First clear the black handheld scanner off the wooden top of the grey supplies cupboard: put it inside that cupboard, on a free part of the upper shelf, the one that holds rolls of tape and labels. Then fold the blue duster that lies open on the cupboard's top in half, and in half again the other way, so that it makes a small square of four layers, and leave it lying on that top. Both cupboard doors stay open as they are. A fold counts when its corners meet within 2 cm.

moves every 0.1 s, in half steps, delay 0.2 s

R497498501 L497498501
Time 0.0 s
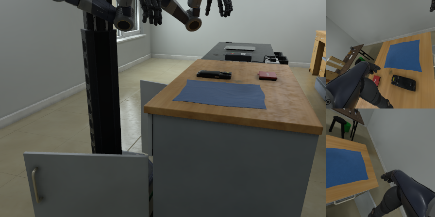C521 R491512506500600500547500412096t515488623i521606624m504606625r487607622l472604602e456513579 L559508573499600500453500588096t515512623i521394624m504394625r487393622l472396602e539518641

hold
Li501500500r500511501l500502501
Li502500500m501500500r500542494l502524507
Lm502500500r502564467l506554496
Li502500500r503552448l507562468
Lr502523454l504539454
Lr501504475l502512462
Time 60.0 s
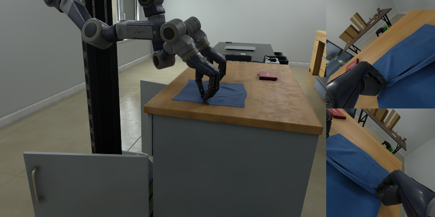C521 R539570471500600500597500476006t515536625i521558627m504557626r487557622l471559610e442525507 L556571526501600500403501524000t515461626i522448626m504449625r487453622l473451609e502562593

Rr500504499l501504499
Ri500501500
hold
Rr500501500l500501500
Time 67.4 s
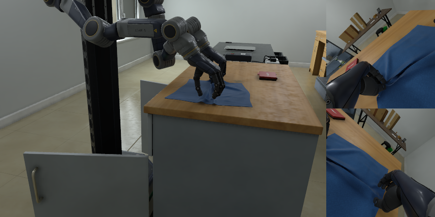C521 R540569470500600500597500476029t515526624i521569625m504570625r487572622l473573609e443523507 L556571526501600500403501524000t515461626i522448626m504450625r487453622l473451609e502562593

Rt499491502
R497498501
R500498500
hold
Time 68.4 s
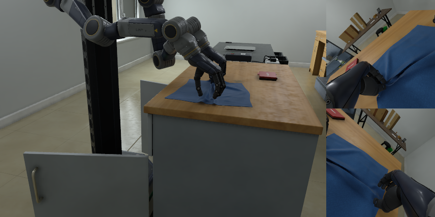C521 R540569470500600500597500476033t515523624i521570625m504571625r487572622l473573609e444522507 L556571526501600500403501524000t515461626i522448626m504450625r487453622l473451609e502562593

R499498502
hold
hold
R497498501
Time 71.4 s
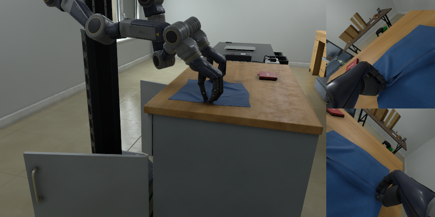C521 R542572469501600500597499476002t515538625i521555626m504554625r487551622l472556609e446521508 L556571526501600500403501524000t515461626i522448626m504450625r487453622l473451609e502562593

Rt500507500i500493499m500494500l500495500
Rt500508499i500493498m500494500l501496500
Rt500506498m500498499
Rt501513496i499491497m501495498
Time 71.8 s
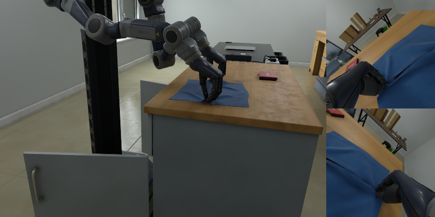C521 R542572470501600500597499476000t515540626i522552626m504550627r487547622l472550609e446521508 L556571526501600500403501524000t515461626i522448626m504449625r487453622l473451609e502562593

Rt501514496l500499500
hold
hold
hold
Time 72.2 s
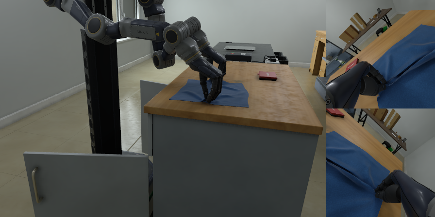C521 R542572469501600500597499476000t515540626i522549625m504549627r487547622l472549609e446521508 L556571526501600500403501524000t515461626i522448626m504449625r487453622l473451609e502562593

hold
R495496502 L499494502
R495486502 L499486502
R496474500t501513496 L498476499
R497462501 L497466501
R497456501m500496498 L497460501
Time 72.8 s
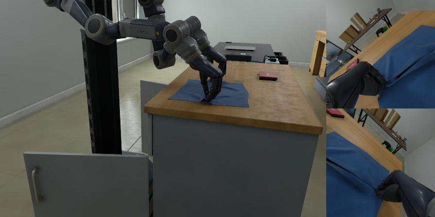C521 R541571470500600500597500476000t514543625i522548625m504548626r487547622l472549609e445521508 L556569526501600500403501524000t515461626i522448626m504450625r487453622l473451609e503562592

R495458502 L497460501
R495472502 L496474500
R497488501t501500499i499501500m500502499r500504500l500504500
hold
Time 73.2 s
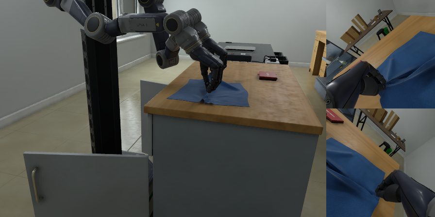C521 R541562470501600500597499476000t514543625i522549625m504548626r487547622l472549609e445520506 L556562526501600500403501523000t515461626i522448626m504449625r487453622l473451609e507560589

hold
Rt502502499
Rt502504499
hold
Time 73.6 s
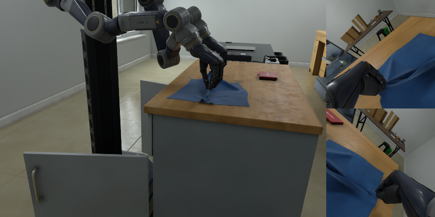C521 R541562469500600500597500476000t513541625i521548625m504550626r487551622l472553609e445519506 L556561526501600500403501524000t515461626i522448626m504450625r487453622l473451609e507560589

hold
hold
hold
hold
Rt502503499i501503501
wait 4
Ri500501500
hold
hold
hold
Ri501503501
hold
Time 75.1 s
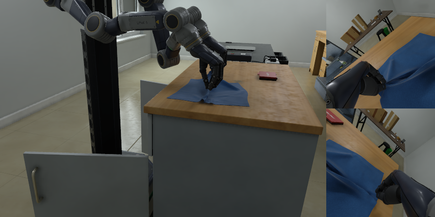C521 R541562469500600500597500476000t513541625i522549625m504550626r487551622l472553609e445519506 L556561526501600500403501524000t515461626i522448626m504450625r487453622l473451609e507560589

hold
Ri500502500
hold
hold
hold
hold
hold
Rt501502499
hold
hold
Rt501503499
Rt501504499
hold
hold
hold
Rt501503499
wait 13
R495500502t501502499i501506501l500501500 L499500502
R494502504t501494501i502512503m500508501r500508501l499508501
R494506504t501481501i502524502m500518502r500520500l497518501 L497502501
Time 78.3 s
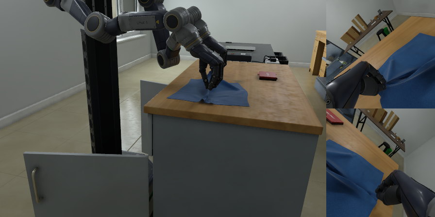C521 R541562470500600500597499476000t513540624i522549625m504550625r487551622l472553609e445519506 L556561526501600500403501524000t515461626i522448626m504450625r487453622l473451609e507560589

R497506503t501475500i501526500m500526501r500524500l499521500
R497508503i500521498m500519499r501517499l501518499 L497502501
R496508505i499511498m500511498r501510499 L497502501
R496510505l502506499 L497502501
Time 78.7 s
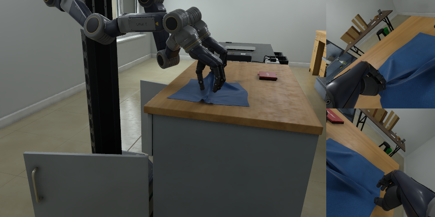C521 R541564470500600500597499476040t514519625i523574626m504574627r487574622l471574610e445521507 L556562526501600500403501524000t515461626i522448626m504450625r487453622l473451609e507560589

R494510504t501499500i499501500r500502500
R494510504i499500500 L497502501
R495508502t501501500
R497508503i499499500 L497502501
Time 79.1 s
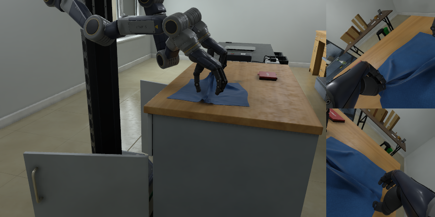C521 R541566471500600500597500476048t514515624i522578626m504577625r488578622l473580609e444522507 L556563526501600500403501524000t515461626i522448626m504450625r487453622l473451609e506560589

R497510503
R497512503 L497502501
R497516501
R497516501 L497502501
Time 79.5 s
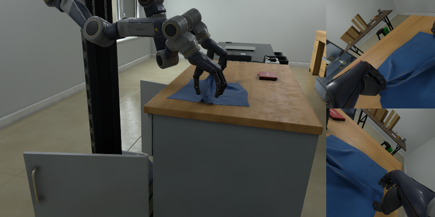C521 R540569471500600500597500476047t515516624i521577626m504578625r488578622l473580609e444523508 L556564526501600500403501524000t515461626i522448626m504450625r487453622l473451609e506561590

R497514501
R497512501 L497500501
R496508500 L497500501
hold
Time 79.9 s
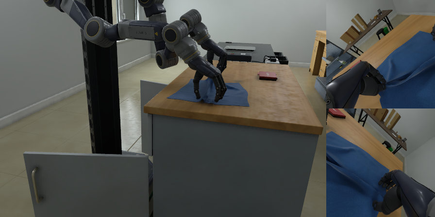C521 R541572471500600500597500476046t515516624i521577626m504578625r488578622l473580609e444523508 L556564526501600500403501524000t515461626i522448626m504450625r487453622l473451609e506561590

L497500501
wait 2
Rt500496500i500505499m500504500r500505500l500504500
Rt500485500i500515499m500513500r500513500l500512499
Rt500480500i500520499m500516500r500515500l500514498
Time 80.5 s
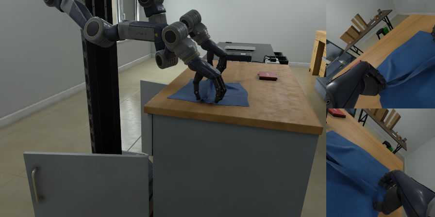C521 R541573471501600500597499476046t515516624i521577626m504578625r488578622l473580609e444523508 L556565526501600500403501524000t515461626i522448626m504450625r487453622l473451609e505561590

Rt501480499i500512500m500515500
Rt501487499i500503501m500510500l500504499
R497500503t500499500i500498501m500507500
Rt500504501m500502500r500498500l500498501
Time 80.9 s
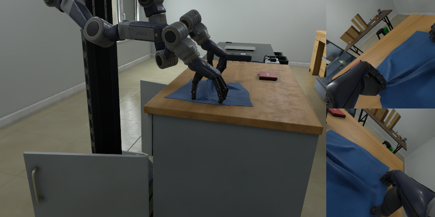C521 R540573471501600500597499476084t515496624i521595625m504594625r488593622l473594607e444524508 L556565526501600500403501524000t515461626i522448626m504450625r487453622l473451609e505561590

R497500501t500513502i500495500m500496500r500495500l500495502
Rt500521501i500490500m500492500
R495500502t501529500i500486500m500490500
Rt501522499m500492500r500497500l500498501
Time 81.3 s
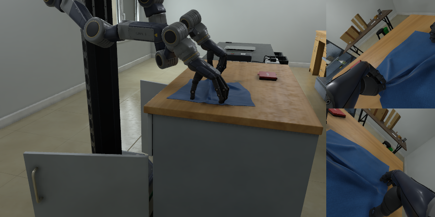C521 R541573471501600500597499476078t515500625i521591626m504595625r488590622l472592608e444523508 L556564526501600500403501524000t515461626i522448626m504450625r487453622l473451609e505561590

R493502501t501511499i500493500m500492500r500493500l500493500
Rt500505498i500492499m500489500r500486500l500486500
R495502502t500501499m500490500r500486500l500487500
R494502504t499499500m500492500r500489500l500491500
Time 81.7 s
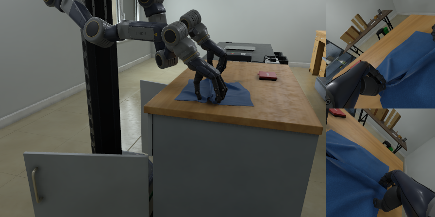C521 R540573471500600500597500476043t516523624i521579626m504584625r488584622l473585610e444524508 L556565526501600500403501524000t515461626i522448626m504450625r487453622l473451609e505561590

R492500503i500497500m500495500r500493500l500494500
R492500503r500495500l500495500
Rt500498500m500498500
Ri500499500m500498500r500497500l500497500
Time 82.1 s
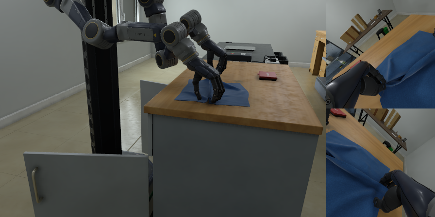C521 R539573471500600500597499476035t515523624i521572625m504574625r488570622l472572609e443525508 L556565526501600500403501524000t515461626i522448626m504450625r487453622l473451609e505561590

hold
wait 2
Rt500496501i500502501m500502501r500503500l500502500
Rt500485503i500513503m500513502r499515502l500511500
Rt500474501i500525501m500521501r500526501l498526498
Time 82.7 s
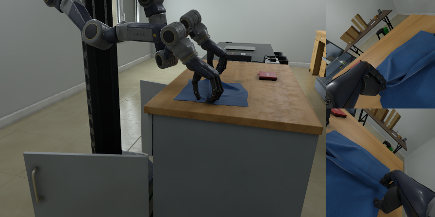C521 R539573471500600500597499476034t515522624i521571625m504572625r488567622l472569609e443526508 L556565526501600500403501524000t515461626i522448626m504450625r487453622l473451609e505561590

Rt500474499i500527499m500525499r500528499l498527496
R497502501t500479497i500522497m500520498r500521498l501519495
Rt500486497m500515498l502509496
Ri500502499m500510499
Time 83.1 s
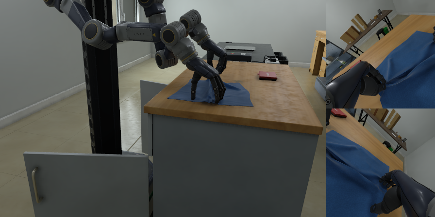C521 R539573471501600500597499476084t515497625i521597626m504595626r487594623l470596607e442526508 L556565526501600500403501524000t515461626i522448626m504450625r487453622l473451609e505561590

Rt500501500
Rt500504501i500497501
Rt500505502m500497501
Rm500495501
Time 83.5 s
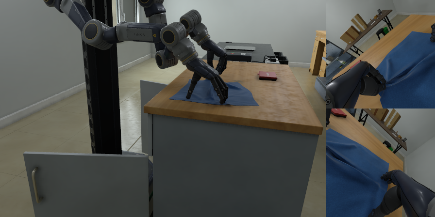C521 R539573471500600500597500476096t515489623i521602625m504607624r487601622l472601604e443526508 L556565526501600500403501524000t515461626i522448626m504450625r487453622l473451609e505561590

hold
Rm500499500r500498500l500498501
Rt500506501i500497500m500499500r500496500l500496502
Rt500509502i500496501m500498501r500496500
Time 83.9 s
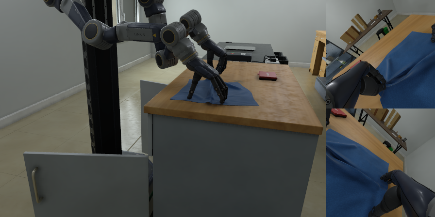C521 R539573471500600500597499476094t515492624i521601626m504603625r487601622l472600605e443526508 L556565526501600500403501524000t515461626i522448626m504450625r487453622l473451609e505561590

Rr500497500
Rt500503500i500499500r500498500
Rt500499500
Ri500501499m500500499
Rt500498500l500499500
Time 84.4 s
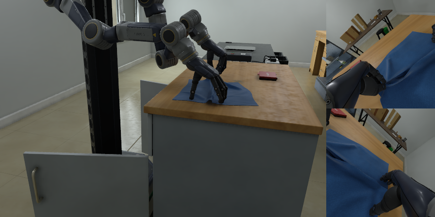C521 R539573471500600500597500476085t515499626i521597626m504601626r487597622l472597606e443525508 L556564526501600500403501524000t515461626i522448626m504450625r487453622l473451609e505561590

Rt500498500i500502500
Rm500501500
hold
Rt501499500
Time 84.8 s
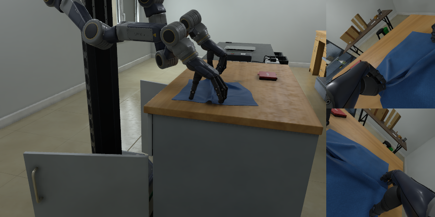C521 R539573471500600500597500476089t514496625i521599626m504601625r487596622l472596606e443525508 L556565526501600500403501524000t515461626i522448626m504450625r487453622l473451609e505561590

Rt501501500
Rt501501500
Ri500499500
hold
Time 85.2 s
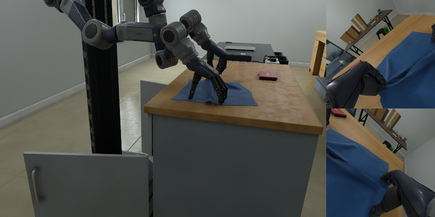C521 R539573471500600500597500476090t515496625i521600626m504602625r487596622l472596606e443525508 L556565526501600500403501524000t515461626i522448626m504450625r487453622l473451609e505561590

hold
Rt500499500i500501500
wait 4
R496498500498500490500e484514493
R493494501496500485500
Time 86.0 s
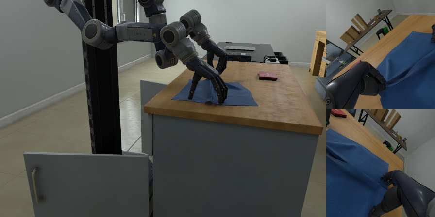C521 R539573471500600500597500476091t515495625i521600626m504602625r487596622l472596606e443525508 L556565526501600500403501524000t515461626i522448626m504450625r487453622l473451609e505561590

R490496502498500490500t500498499i500502499r500506500l500505498 L496498500
R489500504 L490498502
R487500505t500497499 L488498503
R482500505t501498500r500501500 L484500506
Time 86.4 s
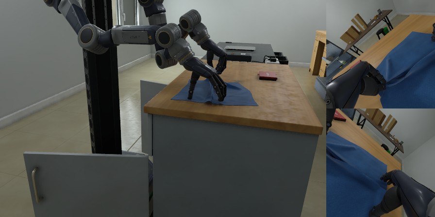C521 R538572471507600498597493476093t515493624i521601625m504602625r487601622l472600604e438530507 L555564526501600500403501524000t515461626i522448626m504450625r487453622l473451609e505561590

R480500504t501498500 L481498507
R480498504 L480498506
R480500506 L480498504
R480500506t500501500 L482498505
